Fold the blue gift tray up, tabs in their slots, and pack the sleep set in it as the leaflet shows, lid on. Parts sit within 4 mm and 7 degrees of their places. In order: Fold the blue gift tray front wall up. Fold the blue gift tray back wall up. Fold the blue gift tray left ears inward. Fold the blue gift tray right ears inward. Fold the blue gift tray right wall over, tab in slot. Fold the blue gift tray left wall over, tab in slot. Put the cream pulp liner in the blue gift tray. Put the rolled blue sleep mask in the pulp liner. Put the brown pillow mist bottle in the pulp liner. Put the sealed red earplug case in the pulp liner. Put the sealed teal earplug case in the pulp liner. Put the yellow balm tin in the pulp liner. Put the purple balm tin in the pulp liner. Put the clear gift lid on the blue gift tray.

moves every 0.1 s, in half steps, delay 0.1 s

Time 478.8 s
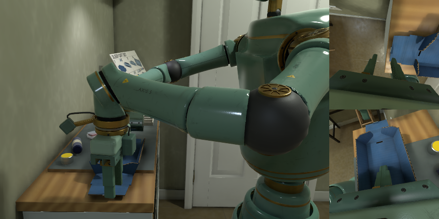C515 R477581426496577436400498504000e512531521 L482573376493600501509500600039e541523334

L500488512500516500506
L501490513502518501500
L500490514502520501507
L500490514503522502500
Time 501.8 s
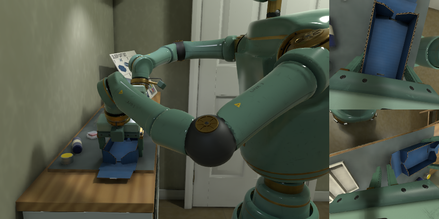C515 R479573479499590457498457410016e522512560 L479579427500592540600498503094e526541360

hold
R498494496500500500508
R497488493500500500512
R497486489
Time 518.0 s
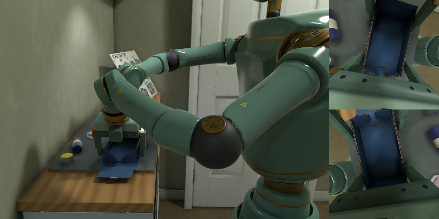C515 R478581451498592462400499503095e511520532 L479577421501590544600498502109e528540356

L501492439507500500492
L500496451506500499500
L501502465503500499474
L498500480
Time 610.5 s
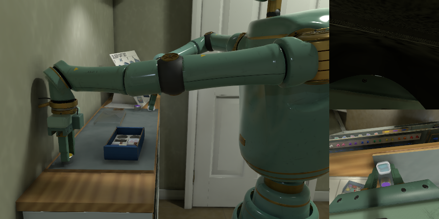C515 R486578558476597495514499401034e562501590 L442576421494600499497501600032e510517401

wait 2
R501486498 L503490499
R502472497e511506505 L503480499502502501500
R505466496 L503476499502504501500
R505468496 L503476499500504500500
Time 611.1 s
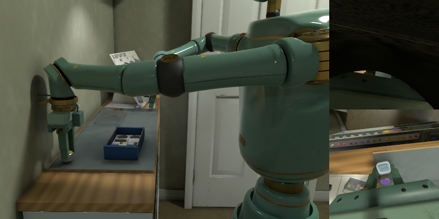C515 R486575557476597495514499401034e563502590 L442574421493600500498500600032e510518397

R500472488500502500500 L504476498500506500500
R498476477500504500500 L507478497501508498500
R492474464497504501500 L510482492501510498500
R489474453497506501500 L513482491500514500500
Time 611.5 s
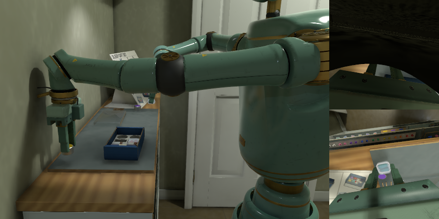C515 R486569554476597496512498401034e563501590 L443569420493600501503500600032e510516394

R491476443498506499500 L516484489500518500500
R491478435497506501500 L519486488500520500500
R487484430496506500500 L519486488501522498500
R485490427496506500500 L522488488501522498500
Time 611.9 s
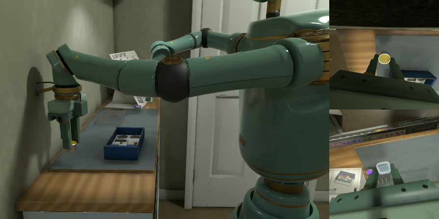C515 R483564541476597495507496400034e555497587 L447566417493600501517500598032e510518385

R486494425497506501500 L522492488500522500500
R485496422497504501500 L520494487500522500500
R486498418496502500500 L519496488501522498500
R486496413496504500500 L518496490501520498500
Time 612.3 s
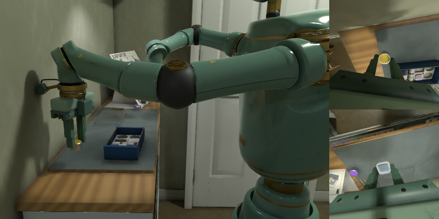C515 R479563524476597494503494400034e543494580 L452564414494600503534500594032e512519378

R486496413497504501500 L515496491500520500500
R489498413497502501500e445488442 L516496489500520500500
R491500409497502501500 L518498490500518500500
R493502406496504502500 L517498492500516500500
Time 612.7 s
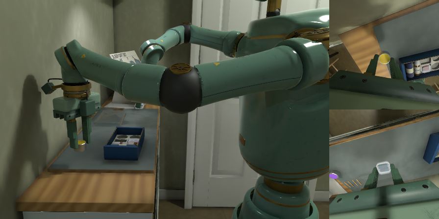C515 R476562504476597493500492400034e529492568 L456563411494600504548499588032e514520373

R491504409494502501500 L515500491498516499500
R488502414 L514496492498516499500
R487500419497502501500 L513496494500514500500
R490498423497502501500 L510498495501510498500
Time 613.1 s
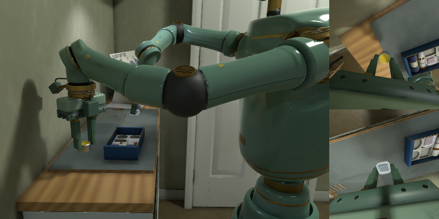C515 R474564484476597491499490400034e519492553 L459563409495600504559500581032e515521369

R489498427494500501500 L507500497501506498500
R490502433
R491500435496500502500
R492498438496500502500
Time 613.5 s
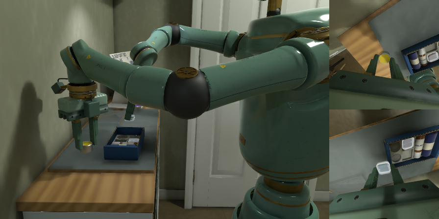C515 R472564468476596489498488401034e513493539 L460563409495600505562499579032e516521368

R491500443496500500500
R491504450496498500500
R492504452
R494504456497500501500
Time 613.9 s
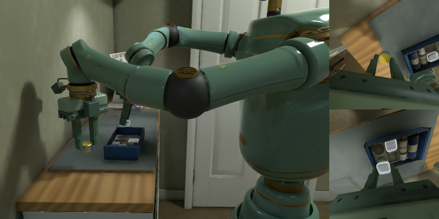C515 R469565456476596486498485401034e510495528 L460563409495600505562499579032e516521368

R497506460
R498506466496500502500
R501502479
R502500494
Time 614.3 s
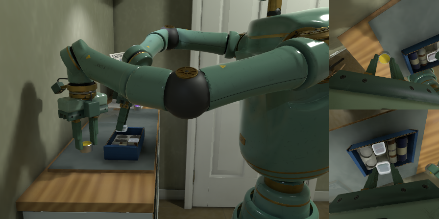C515 R468566448475596484498483401034e509497520 L460563408495600505562499579032e516521368

hold
L503498499
hold
R502500501
R497506501
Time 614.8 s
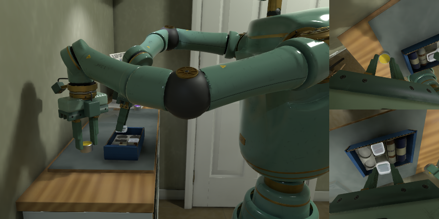C515 R468566447475595484498483401034e509498520 L460563408495600505562499579032e516521367

R496512500501502498500
R497518498
R498520499497500501500
R501518503
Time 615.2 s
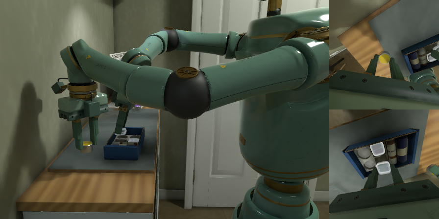C515 R467569447476596485497484401034e508499519 L460563408495600505562499579032e516521367

R502514504497500501500
R502510501
R500508500
hold
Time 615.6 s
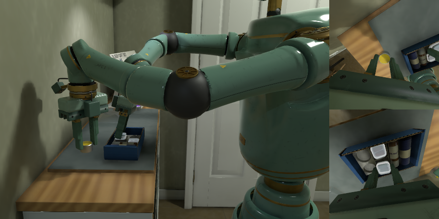C515 R467572448475595483498481402034e508502520 L460563408495600505562499579032e516521367

hold
hold
R503500499
R504502500
R504506500
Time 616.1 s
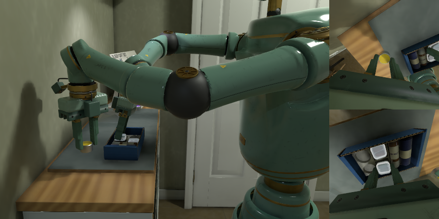C515 R467573448475595483498481402034e508502520 L460563408495600505562499579032e516521367

R503506499
R503504499
hold
R500500500
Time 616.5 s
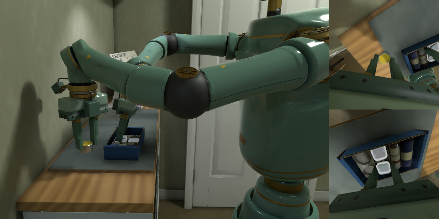C515 R468575448475595483498481402034e508503520 L460563408495600505562499579032e516521367

R500500500
hold
R503500499501500498504
hold
hold
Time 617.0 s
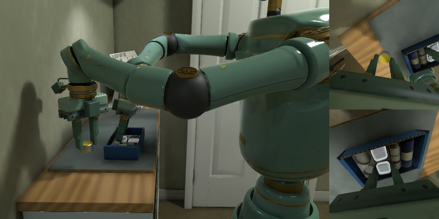C515 R468575447476596483498482402038e508503519 L460563408495600505562499579032e516521367

hold
L500498500
hold
R500498500
R499494502
R501490503
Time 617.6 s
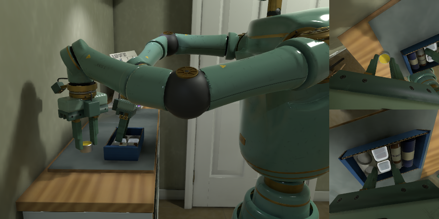C515 R468575448476596483498482402038e508503519 L460563408495600505562499579032e516521367

R503484502
R503480502499500502505
R502474504
R502472504500500500497
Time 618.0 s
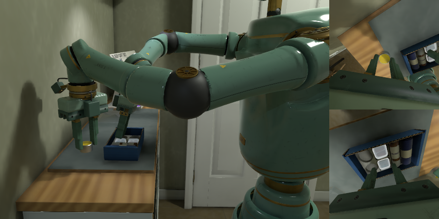C515 R468571448475595483498481402043e508501520 L460563408495600505562499579032e516521367

R503484502
R502494501
hold
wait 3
R502494504502502497500
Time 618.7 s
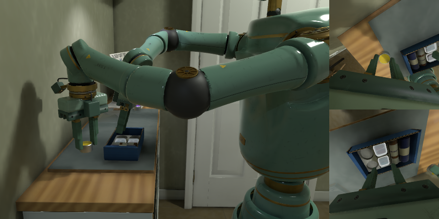C515 R468568449476595483498482402040e508499521 L460563408495600505562499579032e516521367

R503488507504506493504
R504484509506508494500
R503486511506508494500
R502488515504510493500
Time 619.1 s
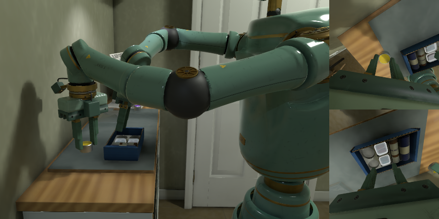C515 R469566450478597486493484401044e509497520 L460563408495600505562499579032e516521367

R503492518504512493500
R504492519503512495500
R505492522503514495500 L502498501
R504492528502516494503 L505498508499502502500
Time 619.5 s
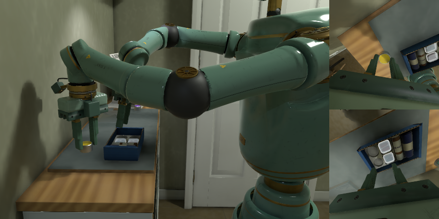C515 R469564454482598491484488402044e509495521 L460563408495600505562499579032e516521367

R502492534502518494500 L507496511
R500492538500520496497 L508496514500502500500
R497494543500520496500 L508494514
R499498547503522495500 L509494515500502500500
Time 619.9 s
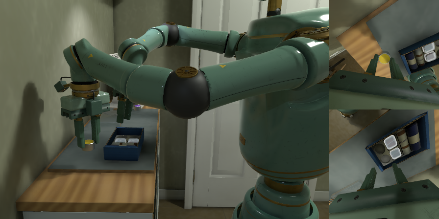C515 R470563461485599494470490405044e510494526 L461563410495600504563500578032e516521368

R502500549503522495500 L511496516500504500500
R506498551500524496500 L513496517
R507494552500526496500 L513494520500502500500
R504494554500526496500 L512494522500502500500
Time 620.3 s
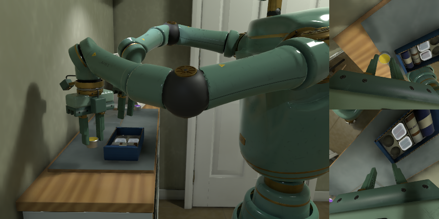C515 R470563473488599497454492412044e511493533 L463562414495600504564500577032e516521368

R503498556500526496500 L511496524500504500500
R504500554502526497500 L513496525
R505500553502526497500 L513496525500502500500
R502500553500526496500 L511496524500504500500
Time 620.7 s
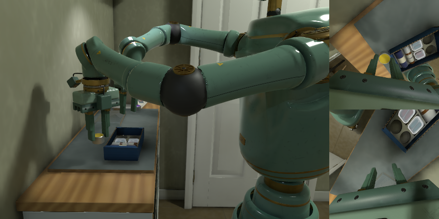C515 R472562485491600500437494423044e514492542 L466561419495600504566500575032e515520370

R501502555499528497500 L511498524
R501502555499528497500 L513498525500502500500
R501500555499530497500 L513498527500504500500
R501500555499530497500 L512498526
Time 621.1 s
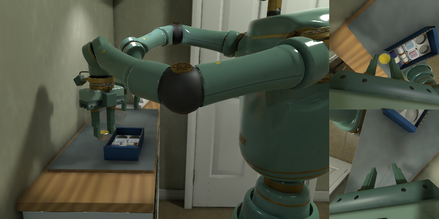C515 R473563497493600501422495438044e517493550 L468561424495600504567500574032e514520372

R500500557499530497500 L509498527500502500500
R500498557499532497500 L509500527500504500500
R501500555498532499505 L509502527
R500502552498530499500 L511502528500504500500
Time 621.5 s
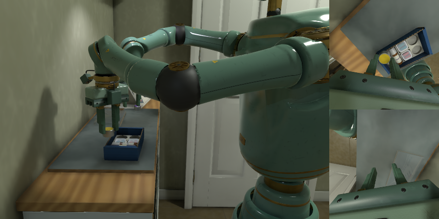C515 R473563510496600501409497459044e522494558 L470561430495600504569500572032e513520375

R503502552498528499497 L510500530
R504502554498528499500 L509500531500502500500
R504504554498528499500 L509500531502504501500
R502502553498528499500 L509498531
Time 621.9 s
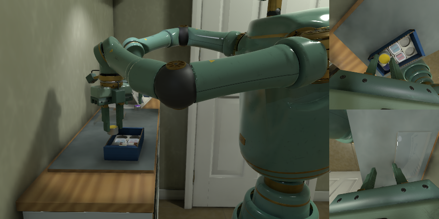C515 R474564522497600500402497480045e527495566 L472561437495600504571500570032e512520380

R501500550498526499500 L509498531500504500500
R501500548500524500500 L509500531
R499502547501524498500 L508502529500502500500
R498502544501522498500 L509502527500502500500
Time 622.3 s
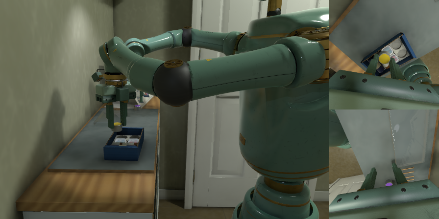C515 R475564533497600500400497501045e532496571 L474562444495600505573500568032e511519384

R500502540500520500500 L510502525500504500500
R500500538500518500500 L508502524
R498502537500516500500 L508502521
R499506535500514500500 L507502516
